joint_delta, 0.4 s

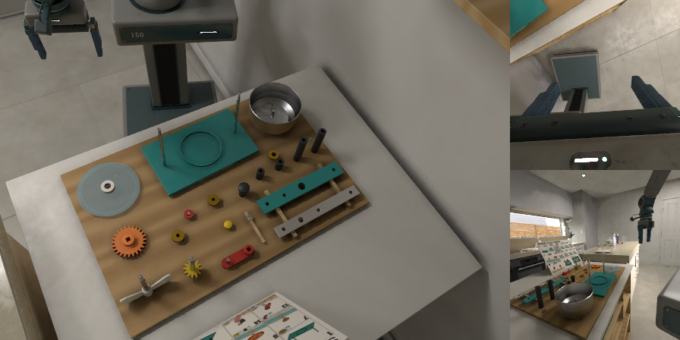R joints 32 7 -2 127 0 45 -34, 360 -201 240, 0 0 -100, 0 -100 0, 110. Torso joints 580. Base. Camera 1095 15 954, -47 18 -87, 17 98 11

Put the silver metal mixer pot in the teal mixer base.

R500500500500499501501500 B539500502
